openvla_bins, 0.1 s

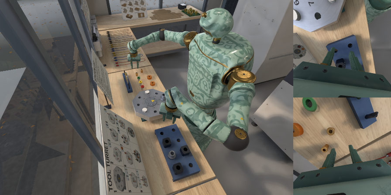R -108 -284 1322, 2 69 73, -100 -4 6, 42. L 127 130 818, 2 65 76, 96 21 -20, 45. Base. Camera 1621, -3 -69 -73

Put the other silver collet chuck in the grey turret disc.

128 128 128 128 128 128 97 129 143 116 128 137 137 104 128 128 128
